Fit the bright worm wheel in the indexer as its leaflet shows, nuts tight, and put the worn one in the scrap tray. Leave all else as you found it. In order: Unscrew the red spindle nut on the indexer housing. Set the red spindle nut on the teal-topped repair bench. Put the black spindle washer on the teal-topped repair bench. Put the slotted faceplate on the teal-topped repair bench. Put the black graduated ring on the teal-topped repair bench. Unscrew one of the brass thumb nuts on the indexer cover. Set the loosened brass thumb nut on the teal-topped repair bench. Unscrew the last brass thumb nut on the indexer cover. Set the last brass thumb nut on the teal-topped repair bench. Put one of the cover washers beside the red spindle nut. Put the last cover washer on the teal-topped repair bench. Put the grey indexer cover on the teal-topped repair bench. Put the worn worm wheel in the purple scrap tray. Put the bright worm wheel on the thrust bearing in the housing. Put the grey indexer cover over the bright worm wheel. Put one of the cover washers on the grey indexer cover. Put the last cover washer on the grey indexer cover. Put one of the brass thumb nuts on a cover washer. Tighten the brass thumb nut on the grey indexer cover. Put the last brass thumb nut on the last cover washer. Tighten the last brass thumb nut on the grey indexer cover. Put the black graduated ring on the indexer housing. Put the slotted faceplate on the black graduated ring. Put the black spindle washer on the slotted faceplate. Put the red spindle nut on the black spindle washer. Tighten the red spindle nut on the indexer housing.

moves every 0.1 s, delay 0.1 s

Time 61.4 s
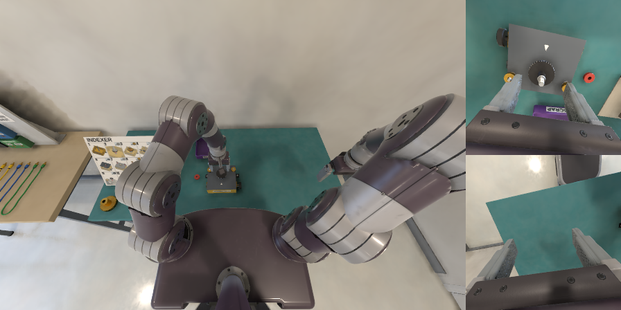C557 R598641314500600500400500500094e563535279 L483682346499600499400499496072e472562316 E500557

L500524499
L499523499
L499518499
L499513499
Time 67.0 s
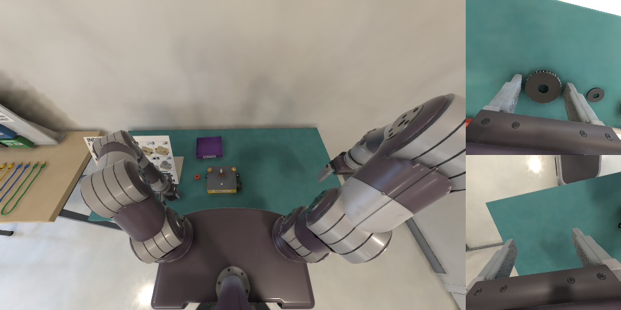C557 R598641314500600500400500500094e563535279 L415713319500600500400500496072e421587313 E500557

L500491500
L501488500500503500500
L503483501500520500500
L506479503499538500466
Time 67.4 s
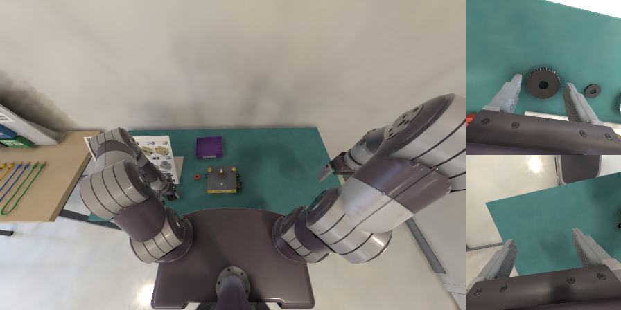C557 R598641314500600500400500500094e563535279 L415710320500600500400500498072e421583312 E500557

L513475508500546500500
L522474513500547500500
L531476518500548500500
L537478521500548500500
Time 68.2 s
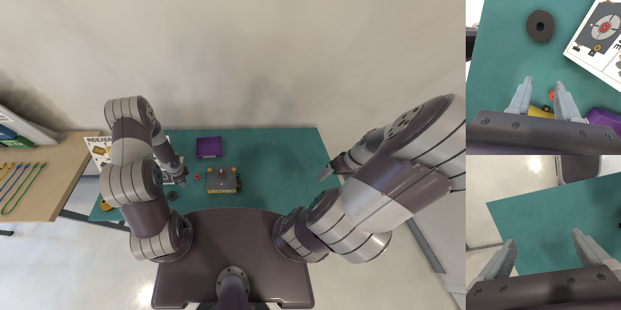C557 R598641314500600500400500500094e563535279 L436691333498600500475500597038e440565323 E500557

L515497508500518499500
L515497508500517500500
L515497508500517500500
L520496511500522499500
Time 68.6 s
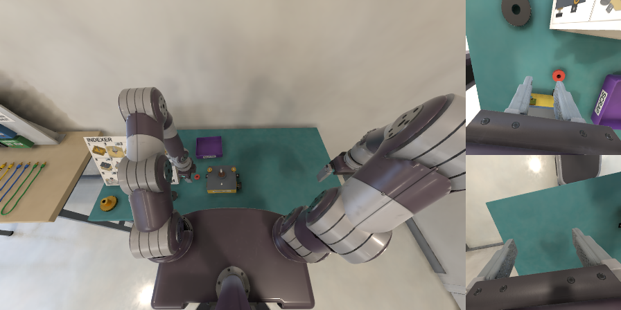C557 R598641314500600500400500500094e563535279 L444689338499600500506500600038e447563328 E500557

Re500500500 L529495516499532499500e522499502
L535495521499540499500
L541496521499550498500
L536499520500551499500
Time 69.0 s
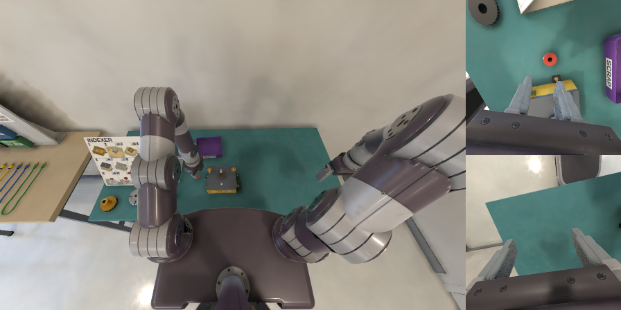C557 R598641314500600500400500500094e563535279 L454688345498600500546501589038e455563329 E500557

L524507514501548500500
L515511508501542499500
L506513503500525499500
L500514500
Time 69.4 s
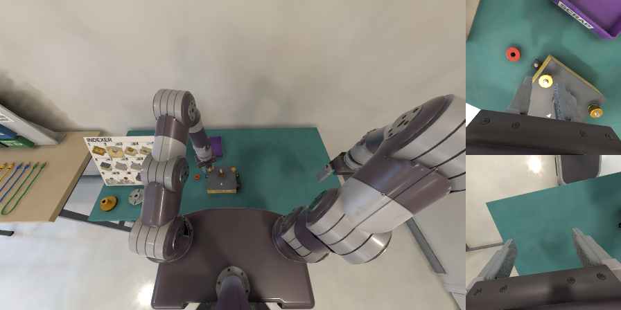C557 R598641314500600500400500500094e563535279 L465691352499600500593501538038e463567331 E500557

L499512499
L499509499
L499506499
L499504499
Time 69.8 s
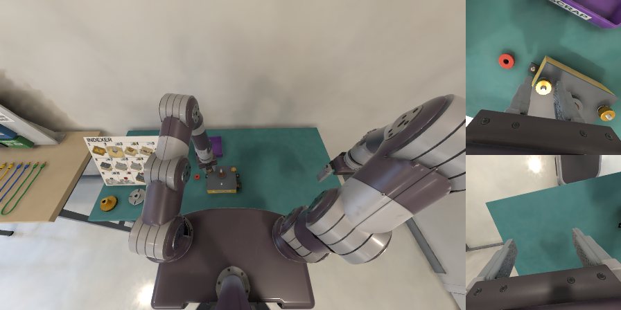C557 R598641314500600500400500500094e563535279 L466696352500600500595500531038e464571333 E500557

hold
hold
L500499499501500500462
L501499499500496500500
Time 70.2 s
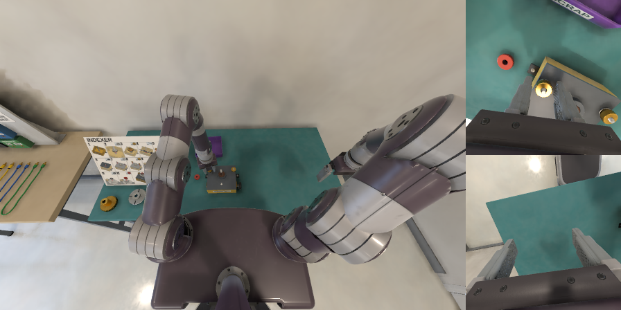C557 R598641314500600500400500500094e563535279 L466697352500600500595500531038e464573334 E500557

L500499499500475500500
L500498499500453499500
L500498499500442499500
L500498499500440500500
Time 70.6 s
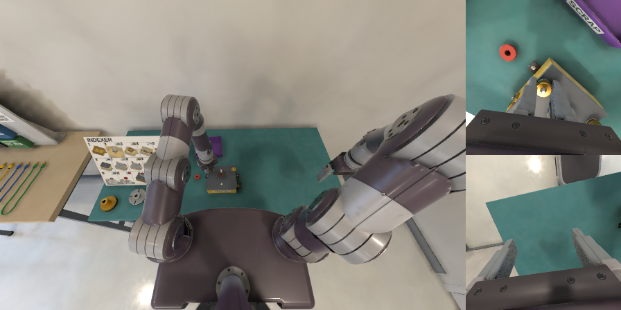C557 R598641314500600500400500500094e563535279 L466697352500600500578500562024e464572333 E500557

L500498499500440500500
L500498499500441500500
L500498499500440500500
L500498498500440499500
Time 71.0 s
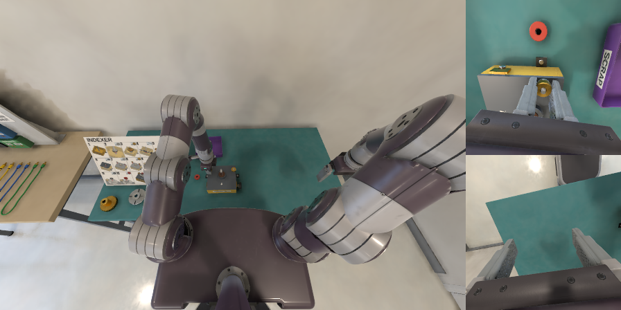C557 R598641314500600500400500500094e563535278 L466697352499600500501500600024e465573333 E500557

L500498498500440499500
L500498498500441500500
L500498498500440500500
L500498498500440499500
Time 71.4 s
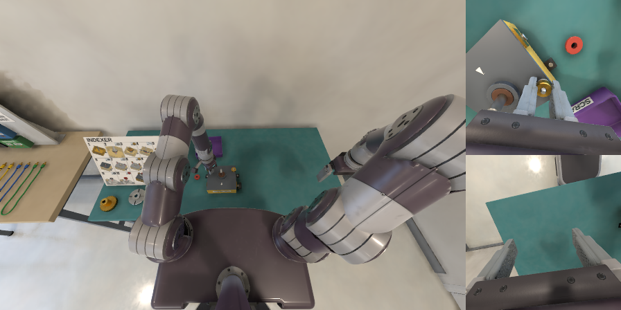C557 R598641314500600500400500500094e563535278 L466697352499600499422500563024e465573333 E500557

L500498498500440499500
L500498498500440499500
L501498498500440499500
L501498498500440499500
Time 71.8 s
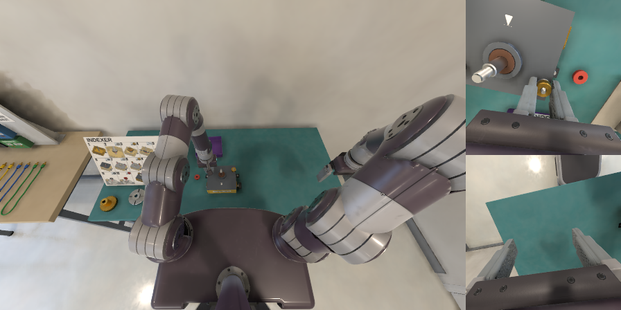C557 R598641314500600500400500500094e563535278 L466697352500600499402500479024e464572333 E500557

L501498498500440499500
L501498498500441499500
L501498498500441499500
L501498498501440499500
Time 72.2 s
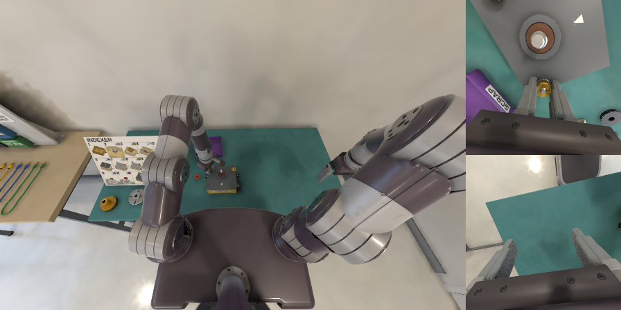C557 R598641314500600500400500500094e563535278 L466697352500600499456499410024e464572333 E500557

L501498499501440499500
L501499499500440499500
L501499499500441499500
L501499499500444500500
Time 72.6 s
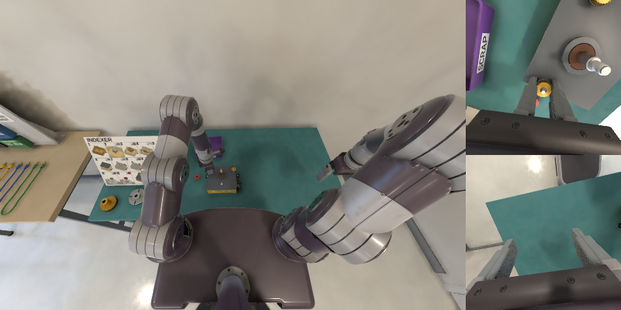C557 R598641314500600500400500500094e563535278 L466697352500600500543500410024e464572333 E500557

L501499499500465500500
hold
hold
hold
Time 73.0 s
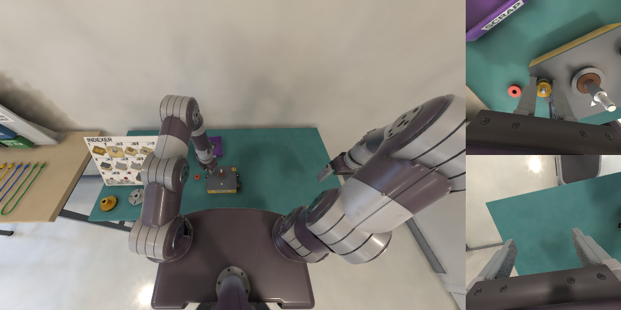C557 R598641314500600500400500500094e563535279 L466697352500600500583500444024e464572333 E500557

L500499499500500500500
hold
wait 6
L500499499500500500514
L500499499500500500509
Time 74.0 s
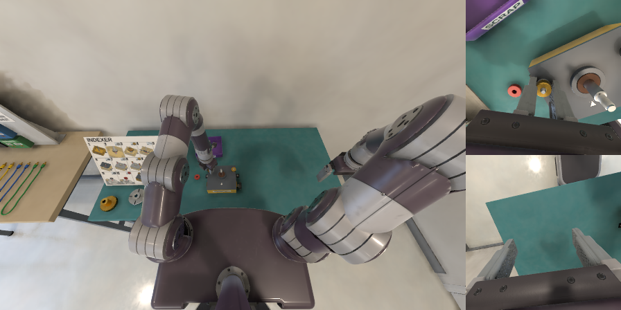C557 R598641314500600500400500500094e563535279 L466697352500600500583500444027e464572333 E500557

hold
hold
L499500499500506500500
L499499499501527500500
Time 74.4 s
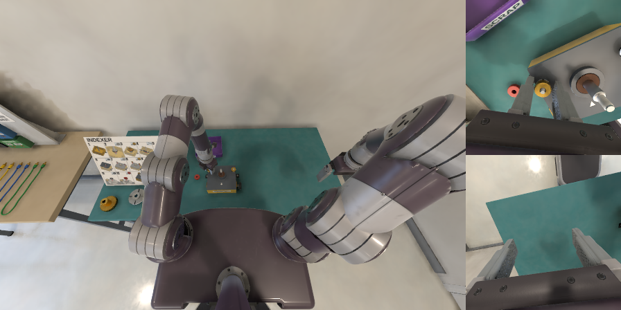C557 R598641314500600500400500500094e563535279 L466697352500600500582500443033e464572333 E500557

L500499499501548500500
L500499499500558500500
L500499499500560500500
L499499499500560500500
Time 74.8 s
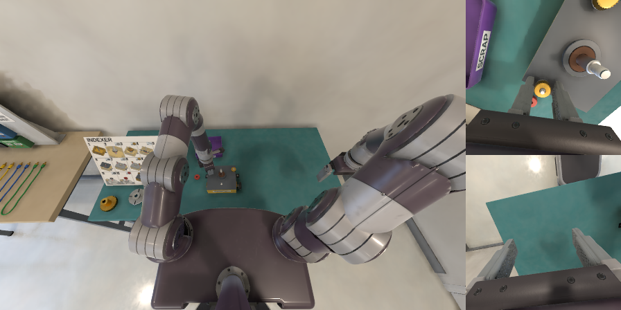C557 R598641314500600500400500500094e563535279 L466697352500600500526500403033e464572333 E500557

L499499499500560500500
L499499499500560500500
L500499499500560500500
L500499499500559501500
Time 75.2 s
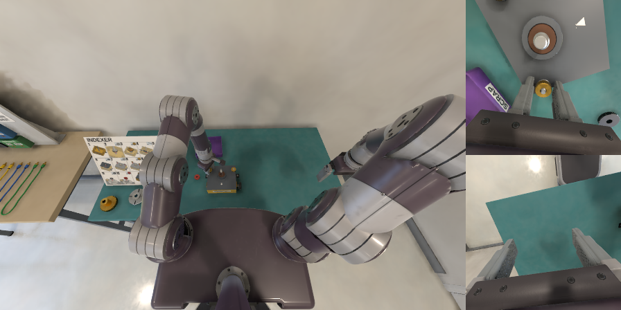C557 R598641314500600500400500500094e563535279 L466697352501600500440500420033e464572333 E500557

L499499499500559501500
L499499499500559500500
L499499499500559500500
L499500499500560500500
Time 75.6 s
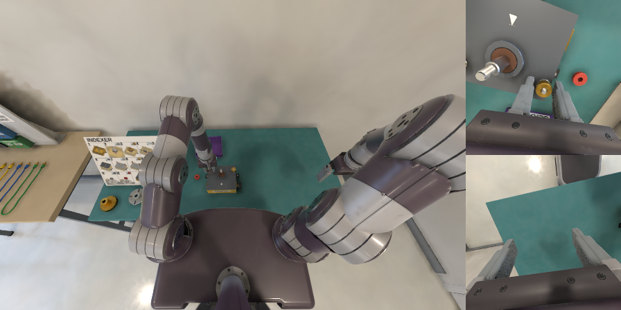C557 R598641314500600500400500500094e563535279 L466697352500600499401500485033e464572333 E500557

L499500499500560501500
L499499499500560501500
L500499499500560500500
L500499499500560500500
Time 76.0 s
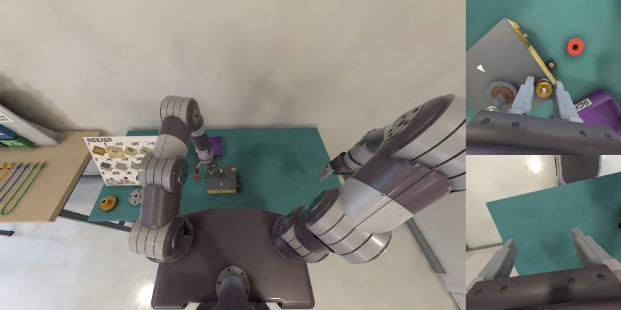C557 R598641314500600500400500500094e563535279 L466697352499600499435500576033e464573332 E500557

L499499499500559500500
L499499500500560500500
L499500500501560500500
L499500499501559500500
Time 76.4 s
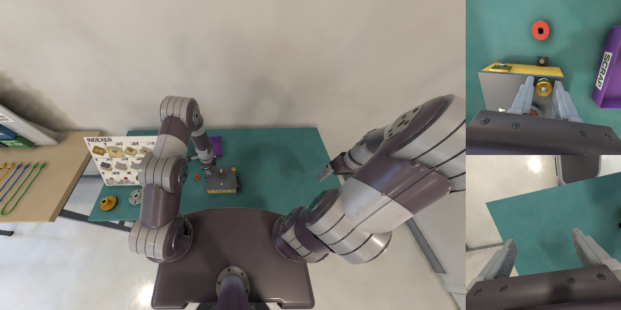C557 R598641314500600500400500500094e563535279 L466697352499600500519500598033e464573332 E500557

L499499498500559501500
L499499499500559501500
L500499499500554500489
L500499499500532500500
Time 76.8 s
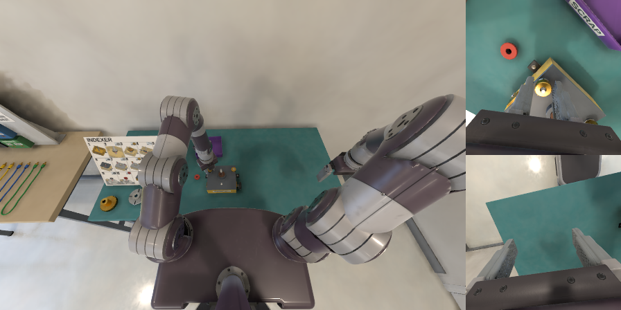C557 R598641314500600500400500500094e563535279 L466697352499600500588500548031e464573332 E500557

L500499500500511500500
hold
L500499500501494500500
L500499500501472499500
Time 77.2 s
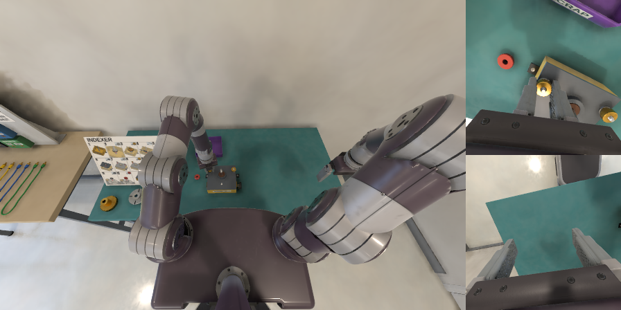C557 R598641314500600500400500500094e563535279 L466697352499600500595501531025e464573332 E500557

L500499500500451499500
L500499499500441500500
L499499499500440500500
L499499499500440499500
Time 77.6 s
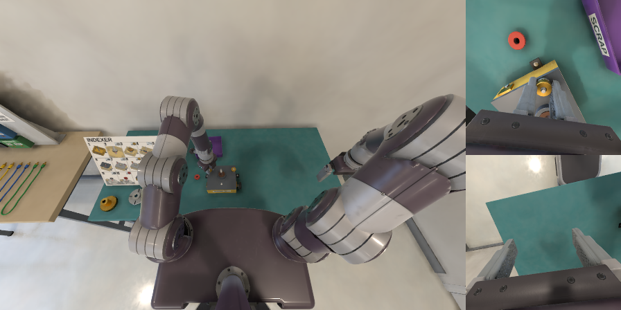C557 R598641314500600500400500500094e563535279 L466697352499600500552500586025e464573332 E500557

Re500501500 L499499499500440499500e500499503
L499499499500440500500
L499499498500440500500
L499499498500441500500
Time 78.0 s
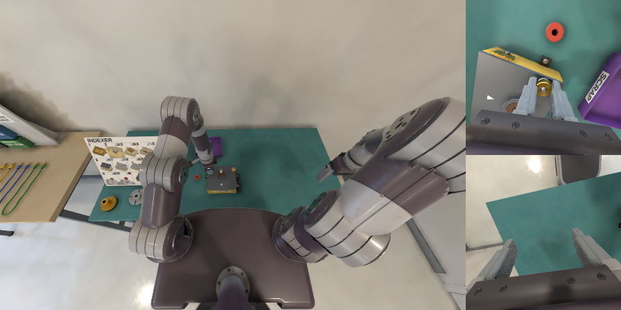C557 R598642314500600500400500500094e563536278 L466698352499600500465500594025e464573333 E500557

L499499498500441500500
L500499498500440499500
L500499498500440499500
L500499497500441500500
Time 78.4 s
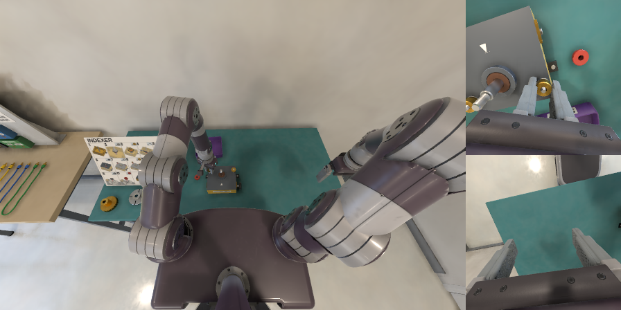C557 R598642314500600500400500500094e563536278 L466697352500600500405500531025e464573332 E500557

L500499497499440500500
L500499497499440499500
L501499497500440499500
L501499498500440499500
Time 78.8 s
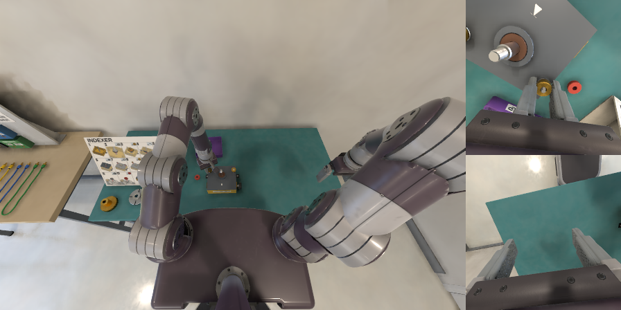C557 R598642314500600500400500500094e563536278 L466697352500600499416500445025e464573332 E500557

L501499498500441499500
L501499498500441500500
L501499498500441500500
L501499498500441499500
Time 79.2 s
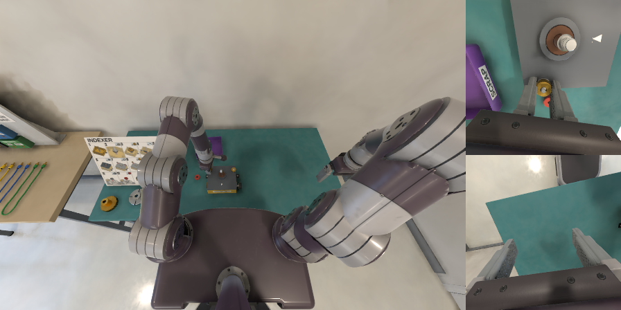C557 R598642314500600500400500500094e563536278 L466697352500600500490500400025e464573332 E500557

L501499499500440499500
L501499499500440499500
L501499499500446499500
L501499499500468500500
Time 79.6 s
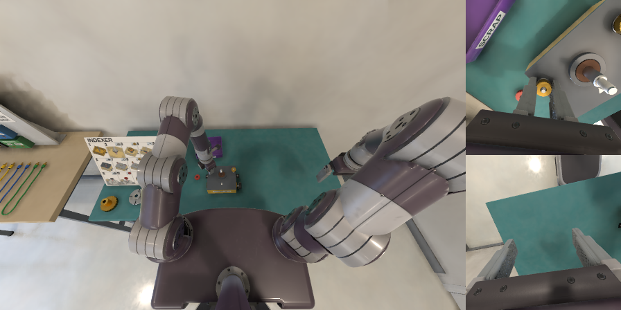C557 R598642314500600500400500500094e563536279 L466697352500600500571500430025e464573333 E500557

L501499499500490500500
hold
hold
L501499499500500500508
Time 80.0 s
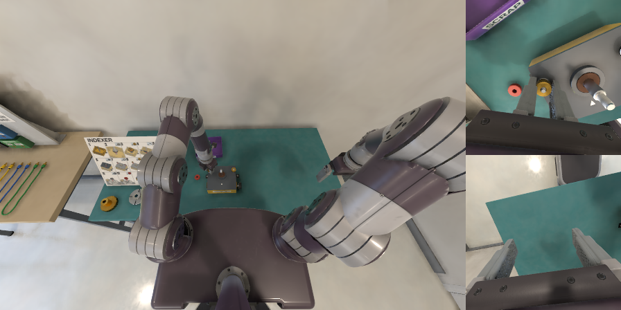C557 R598642314500600500400500500094e563536279 L466697352500600500583500444025e464573332 E500557

hold
hold
hold
L499500499501506500500
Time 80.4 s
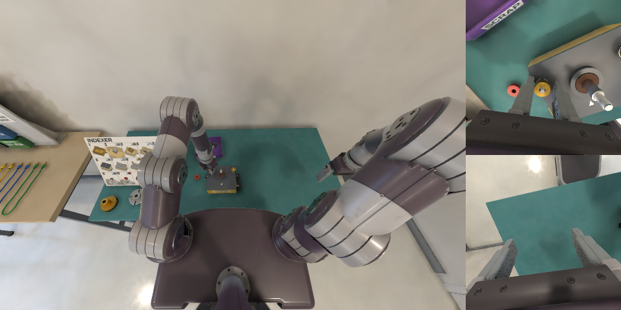C557 R598642314500600500400500500094e563536279 L466697352500600500583500444033e464573332 E500557

L499500499501528500500
L499499499500549500500
L499499500500558500500
L500499499500560500500
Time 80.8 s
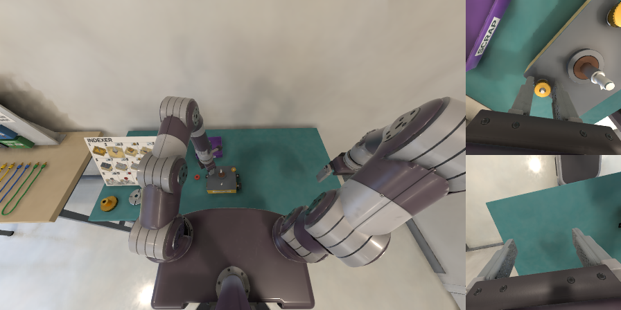C557 R598642314500600500400500500094e563536279 L466697352500600500546500411033e464573332 E500557

L500499499500560500500
L499499499500560500500
L499499499500559500500
L499500499500560501500
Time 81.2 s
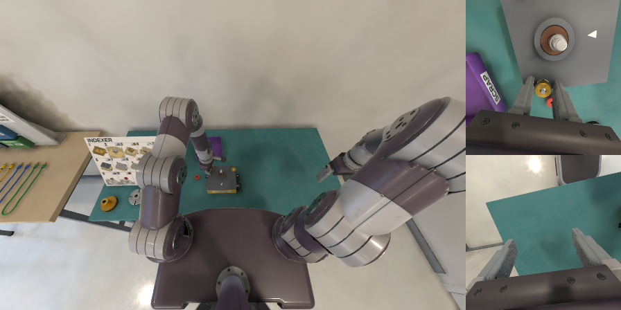C557 R598642314500600500400500500094e563536279 L466697352501600500470500405033e464573332 E500557

L499500499500560501500
L500499499500560500500
L500499499500559500500
L499499499500560500500
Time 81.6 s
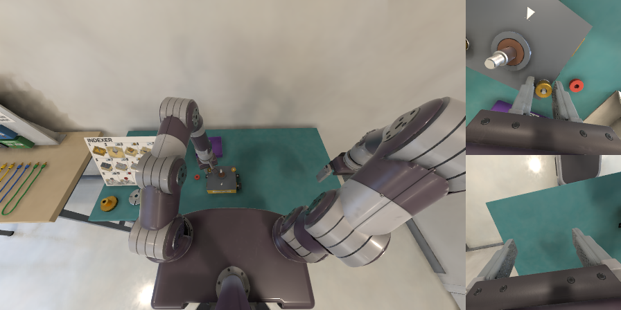C557 R598642314500600500400500500094e563536279 L466697352500600499403500475033e464573332 E500557

L499499499500559500500
L499499499500559501500
L499499499500559501500
L499499499500560500500
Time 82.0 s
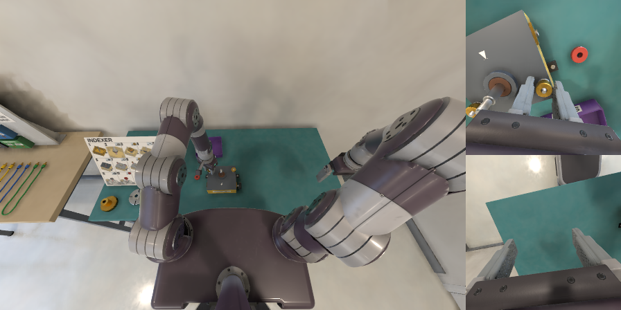C557 R598642314500600500400500500094e563536279 L466697352499600499420500559033e464573332 E500557

L499500499500560500500
L499500499500560500500
L500499499500559500500
L500499499501559500500
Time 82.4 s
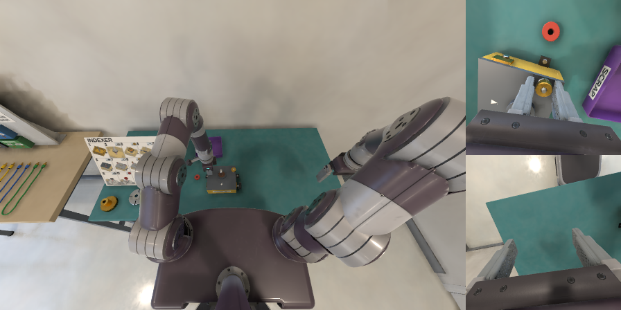C557 R598642314500600500400500500094e563536279 L466697352500600499485500599033e464573332 E500557

L499499499501559500500
L499499499500560501500
L499499499500560501500
L500500500500554500490
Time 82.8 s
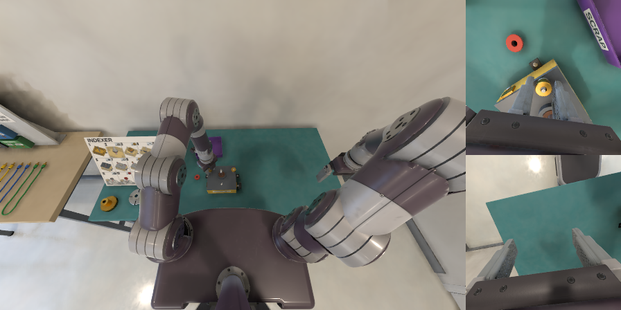C557 R598642314500600500400500500094e563536279 L466697352499600500576501565033e464573331 E500557

L499500500500532500500
L500499500501511500500
hold
L500499500500494499500
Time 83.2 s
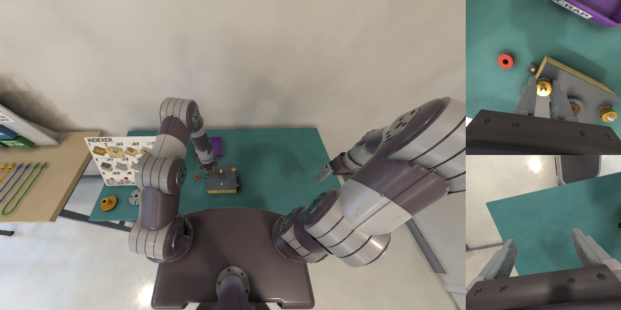C557 R598642314500600500400500500094e563536279 L466697352499600500595501530025e464573332 E500557

L500499500500472499500
L500499500501450500500
L500499500501441500500
L499499499500440500500
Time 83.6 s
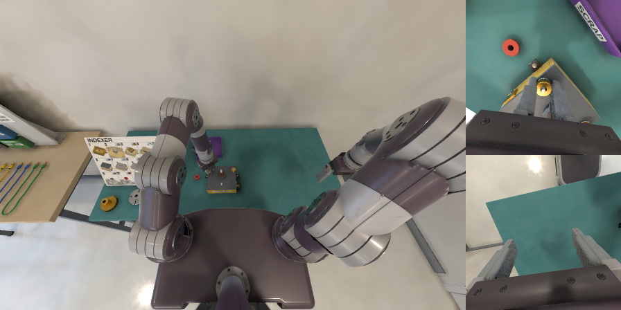C557 R598642314500600500400500500094e563536279 L466697352499600500570500572025e464573332 E500557

Re500501500 L499499499500440499500e500499503
L499499499500440499500
L499499499500440500500
L499499499500440500500
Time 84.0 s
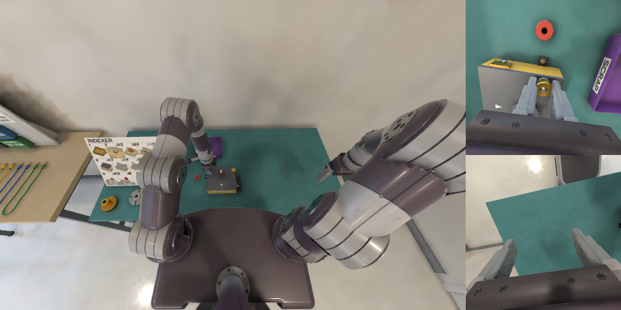C557 R598642314500600500400500500094e563536278 L466698352499600500487500599025e464573332 E500557

L499499498500441500500
L499499498500440499500
L500499498500440499500
L500499498500441500500
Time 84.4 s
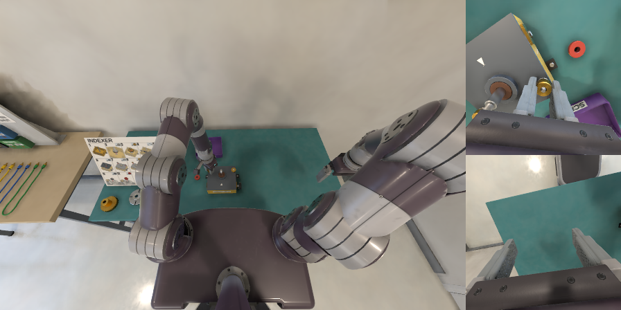C557 R598642314500600500400500500094e563536278 L466698352500600499421500561025e464574332 E500557

L500499498500440500500
L500499497500440499500
L500499497500440499500
L501499497499441499500
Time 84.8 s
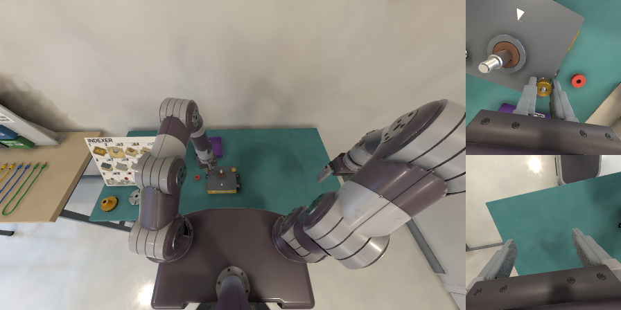C557 R598642314500600500400500500094e563536278 L466698352500600500406500465025e464573331 E500557

L501499498499441499500
L501499498500441499500
L501499498500441500500
L501499498500440500500
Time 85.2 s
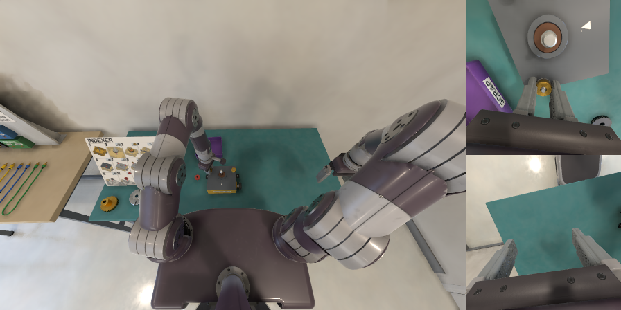C557 R598642314500600500400500500094e563536278 L466698352501600500468500405025e464573332 E500557

L501499498500440499500
L501499499500440499500
L501499499500441499500
L501500499500446500500
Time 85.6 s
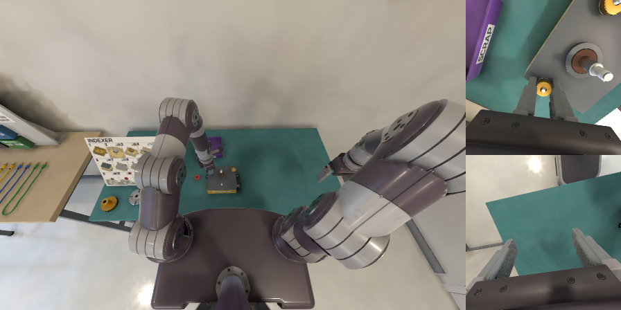C557 R598642314500600500400500500094e563536278 L466697352500600500554500416025e464573332 E500557

L501500499500468500500
L501500499500489500500
hold
hold
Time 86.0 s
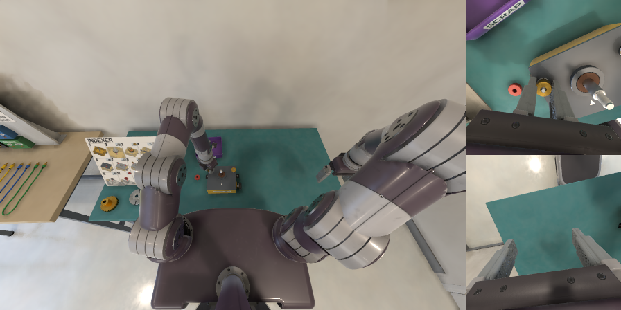C557 R598642314500600500400500500094e563536279 L466697352500600500583500444025e464573332 E500557

L500499499500500500500
hold
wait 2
L500499499500500500508
hold
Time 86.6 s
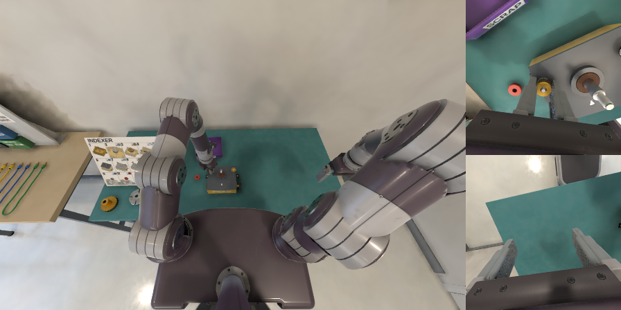C557 R598642314500600500400500500094e563536278 L466697352500600500583500445025e464573332 E500557

hold
hold
L499500499501504500500
L500500499501524499500
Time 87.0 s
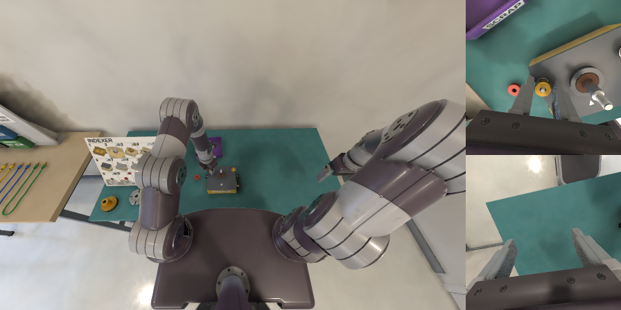C557 R598642314500600500400500500094e563536278 L466697352500600500583500444033e464573332 E500557

L500499499500546499500
L500499499500557500500
L500500499500559500500
L500499499500559500500
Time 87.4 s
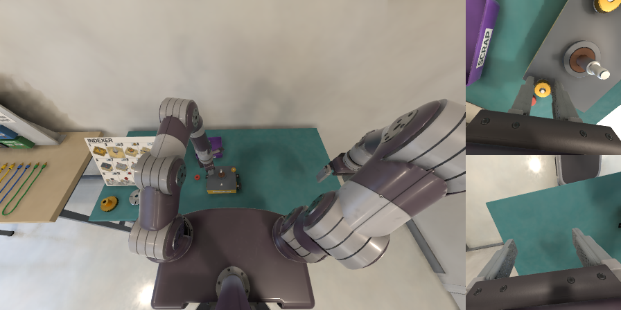C557 R598642314500600500400500500094e563536278 L466698352501600500529500404033e464573332 E500557

L499499500500559500500
L499499499500560500500
L499499499500560500500
L499499499500559500500
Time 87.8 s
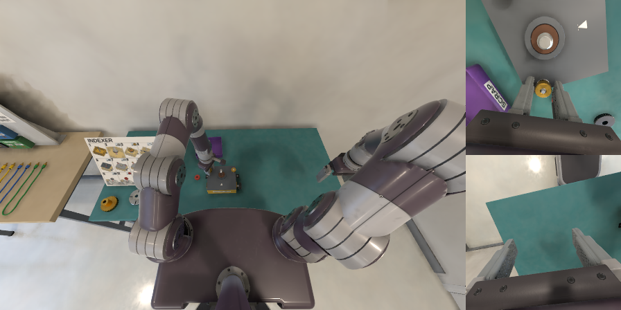C557 R598642314500600500400500500094e563536278 L466698352501600499444500417033e464574331 E500557

L499499499500559500500
L499500499500560500500
L500500499500560500500
L500499499501559500500
